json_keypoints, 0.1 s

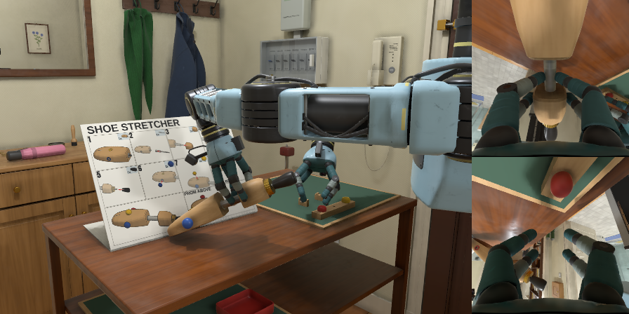R 323 -189 82, 0 67 -74, -100 -1 -1, 39, tips 19 -28 131, 19 28 131, -19 28 131, -19 -28 131. L 457 -21 118, -40 3 -91, 7 -100 -6, 11, tips 19 13 130, 19 -14 131, -19 -32 131, -19 31 131. Base. Camera 146 790 387, 36 -91 -21, -93 -37 0
{"right": {"points": [322.9, -269.4, 171.3, 352.3, -188.4, 82.7, 293.0, -189.0, 82.3], "thumb": [18.6, -27.6, 131.2], "index": [18.6, 27.9, 131.0], "middle": [-18.6, 27.9, 131.0], "ring": [-18.6, -27.7, 131.1]}, "left": {"points": [505.0, -24.3, 228.2, 457.8, -36.2, 117.4, 455.7, -5.5, 119.4], "thumb": [18.7, 13.1, 130.2], "index": [18.6, -14.0, 130.6], "middle": [-18.6, -31.7, 130.7], "ring": [-18.6, 30.9, 130.6]}, "base": [0.0, 0.0, 0.000]}

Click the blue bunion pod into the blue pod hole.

{"right": {"points": [298.0, -327.3, 175.8, 326.2, -246.3, 86.8, 267.1, -247.2, 86.8], "thumb": [18.6, -27.2, 131.2], "index": [18.6, 27.7, 131.5], "middle": [-18.6, 27.6, 130.6], "ring": [-18.6, -27.0, 130.8]}, "left": {"points": [471.2, -25.6, 223.8, 434.5, -9.3, 110.3, 444.1, 8.5, 111.5], "thumb": [18.7, -3.9, 123.2], "index": [18.6, 13.4, 115.4], "middle": [-19.6, 0.3, 119.7], "ring": [-18.6, -2.2, 118.4]}, "base": [0.2, 0.2, 0.000]}
